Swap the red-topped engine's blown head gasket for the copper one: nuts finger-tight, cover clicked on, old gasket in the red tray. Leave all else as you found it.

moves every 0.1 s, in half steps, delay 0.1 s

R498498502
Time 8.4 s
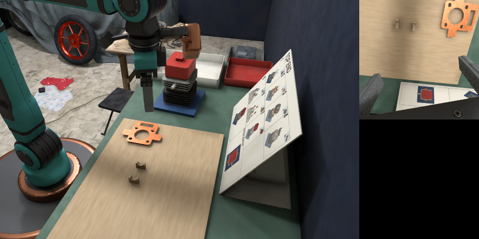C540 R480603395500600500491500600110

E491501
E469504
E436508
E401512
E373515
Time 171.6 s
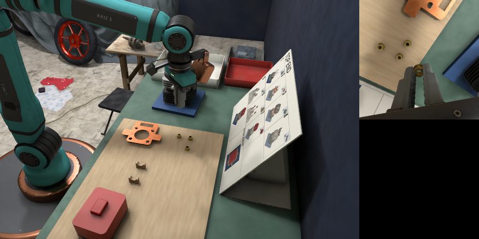C540 R498641428500600501467499594012

R482612417498598500500
R488600447498570500500
R492582470498546500500
R496558488
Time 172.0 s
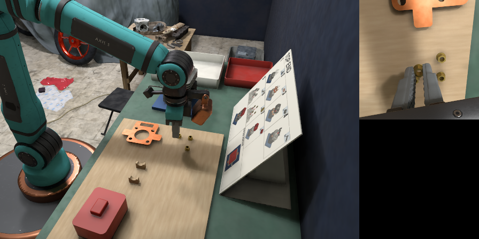C540 R496659414500600500519500598012

R497538497
R498520500
hold
hold
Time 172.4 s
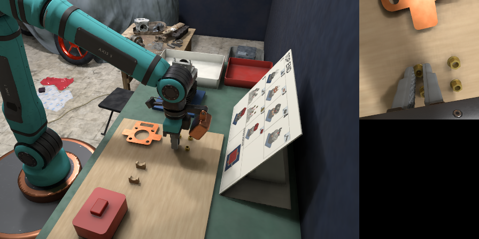C540 R495665413500600500525500597012

hold
R498500501500500500514
hold
hold
hold
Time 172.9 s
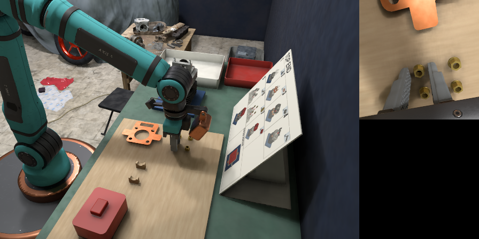C540 R495666413500600500525500597026

R499488502
R499470502
R500444506499492498500
R500416516499476498500
R500394541500454500540
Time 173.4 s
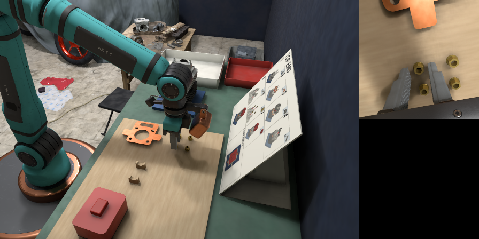C540 R496661414500600500524500597026

R501378571500430500540
R504374605500410500540
R507378628500394500540
R509390645500386500529
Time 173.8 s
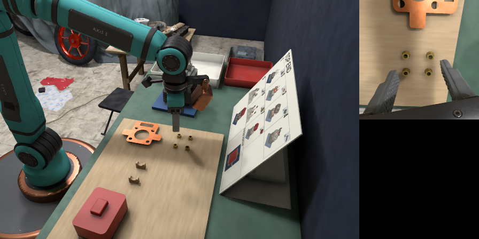C540 R496645423500600499493501600068

R510398656502382502500
R508406661501384503500
R509410665502390501500
R508418663502404501500
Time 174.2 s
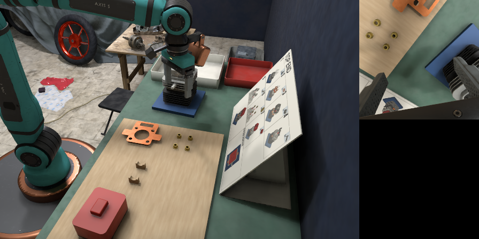C540 R498628446500600499435501576097

R508432661503424500500
R508460642503450501500
R507496617
R504526583
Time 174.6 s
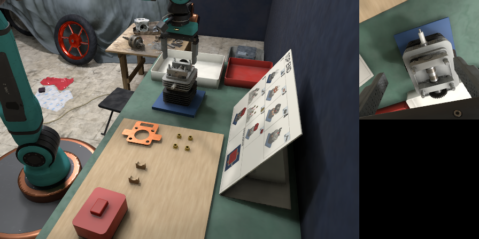C540 R500616474500600499407501536097

R501544549
R500540523
R498524507500500500500
R498510501
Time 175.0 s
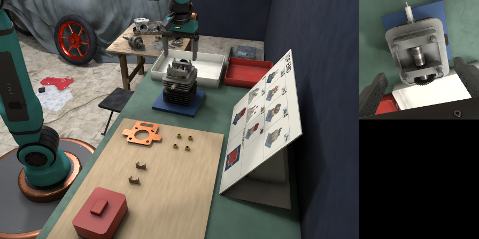C540 R500622482500600500406500534097

hold
hold
hold
R498520501
R498544501
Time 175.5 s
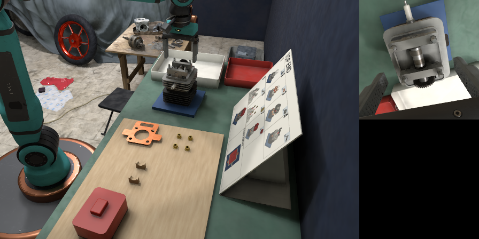C540 R500623482500600500406500534097

R500564500
R499568498
R499558498
R497542499
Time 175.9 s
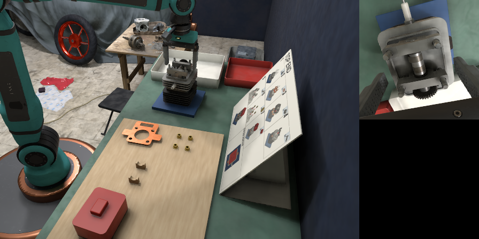C540 R500631482500600500406500534097

hold
R498510501502500499460
R498502501502500499460
R497500499500500500460
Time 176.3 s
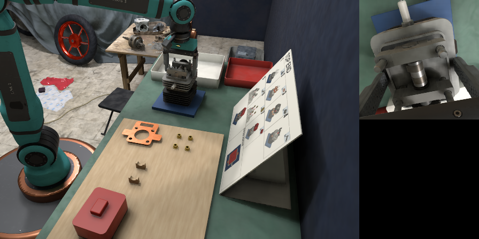C540 R500637482500600500406500534086

R497500499500500500490
R497498499500500500490
R497488499500500500490
R497474499
R497450499
R497424499
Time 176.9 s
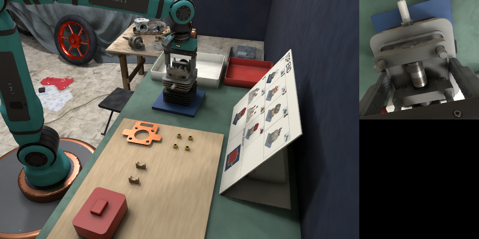C540 R500636482500600500406500534084

R497396499
R497372499
R499362498
R499364492
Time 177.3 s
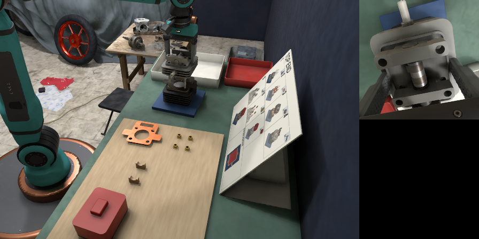C540 R500621482500600500406500534084

R499386475
R498412452
R497448420
R495480393
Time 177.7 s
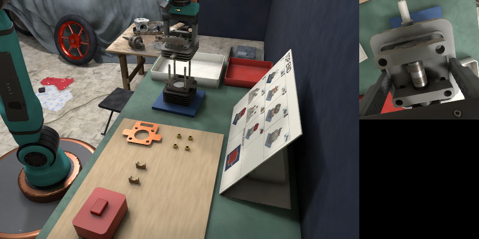C540 R500604478500600500406500534084

R496512370
R495534357
R496548353
R495556351
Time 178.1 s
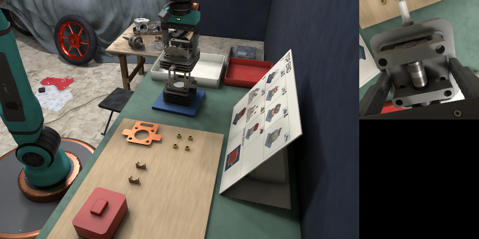C540 R500607458500600500406500534084

R494558353
R494560353
R496560353
R495560351
